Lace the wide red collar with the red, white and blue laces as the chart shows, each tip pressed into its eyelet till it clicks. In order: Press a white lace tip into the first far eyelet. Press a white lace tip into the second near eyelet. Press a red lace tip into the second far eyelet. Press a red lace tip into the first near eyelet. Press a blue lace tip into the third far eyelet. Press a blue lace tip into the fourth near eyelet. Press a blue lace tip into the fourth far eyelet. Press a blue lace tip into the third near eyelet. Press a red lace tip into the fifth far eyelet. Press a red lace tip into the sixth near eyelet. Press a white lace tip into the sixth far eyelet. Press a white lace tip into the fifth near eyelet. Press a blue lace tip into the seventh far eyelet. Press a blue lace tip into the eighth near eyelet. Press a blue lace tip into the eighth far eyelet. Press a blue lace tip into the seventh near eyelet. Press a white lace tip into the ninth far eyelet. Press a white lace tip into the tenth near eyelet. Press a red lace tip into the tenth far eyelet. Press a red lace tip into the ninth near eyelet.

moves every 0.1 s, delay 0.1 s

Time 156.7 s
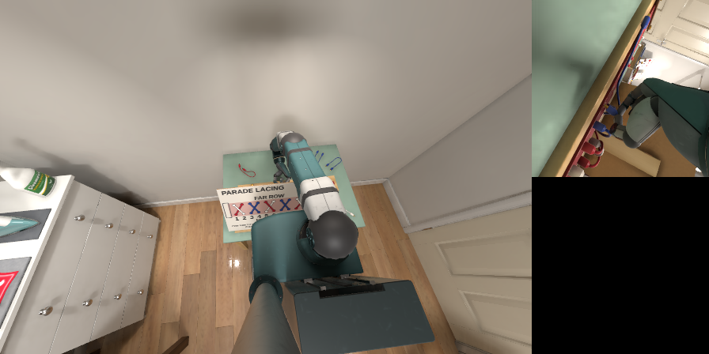C563 R517728349455540420588501452000t518535606i520549608m507545565e524633349 E494563

R503502506500501500500i500492495
Rt500508496
R502502501t501508496i501492494
R500503500
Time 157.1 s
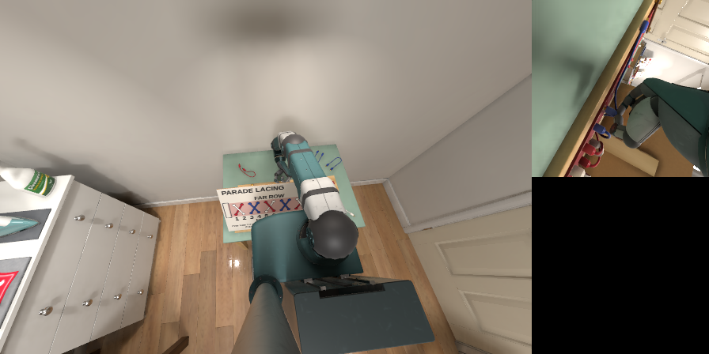C563 R518728351454540421587501450000t518535606i520549608m507545563e526635349 E494563

R500504499
R500505499
R501506499
R501505499
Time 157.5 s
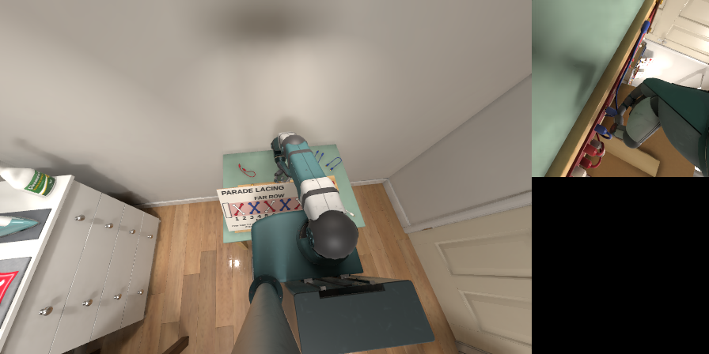C563 R518729351454540421587501451000t518535606i520549608m507545563e526636349 E494563

R500505499
hold
hold
hold
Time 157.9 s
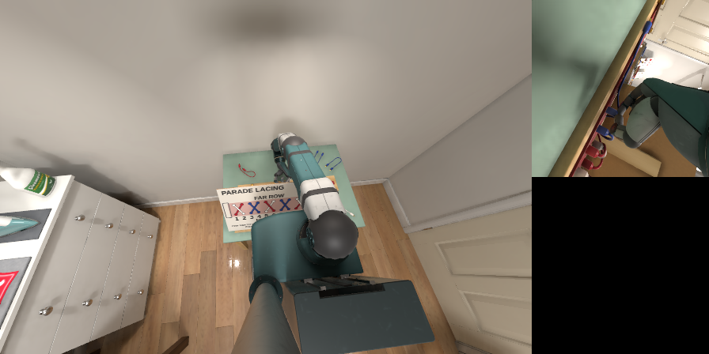C563 R518730351454540421587501451000t518535606i520549607m507545563e525637349 E494563

R500503500t501506497i502494495m500500501
R500502500t500502499i500502498m500500502
R500501500t500497500i499511500m500499506
R500499500t500495502i498513501m500499510
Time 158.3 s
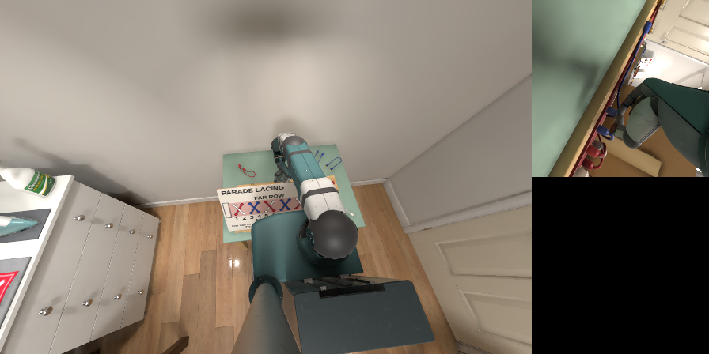C563 R518730351454540421587501451000t517536605i519551607m507544564e526636349 E494563

R502493501t501494502i498513501
R503487503499501500500t501496501i499506501
R504480505t500499500
R506477507501503498500
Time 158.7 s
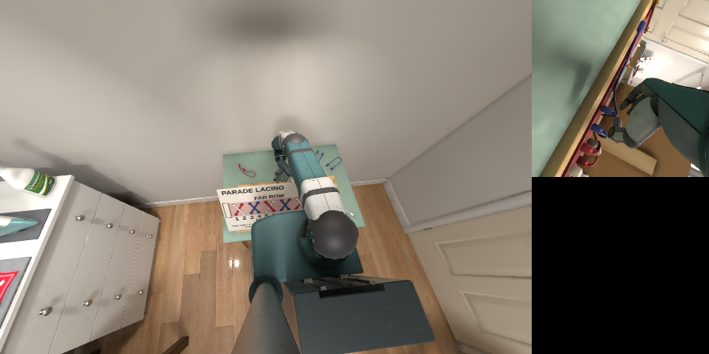C563 R519726352454540421586501450009t518530607i518564608m507543573e526634349 E494563

R517484508506510488500m500500501
R529493508511517477500
R535499508513522470500
R534500509514524468500
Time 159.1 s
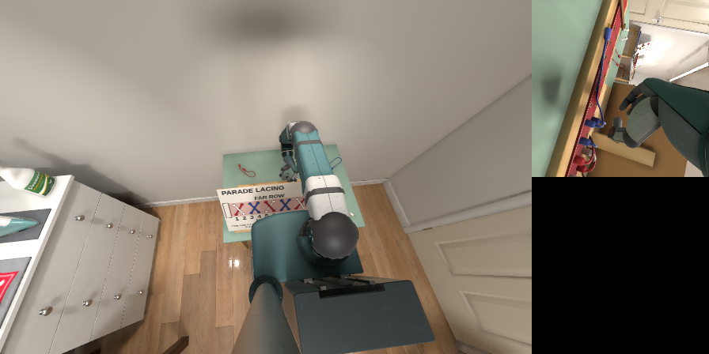C563 R527721355452558435575489435008t517530607i518564608m507543574e532622352 E494563

R532501509513525467500
R531502508512525468500
R528506507511525471500
R524510507509522474500
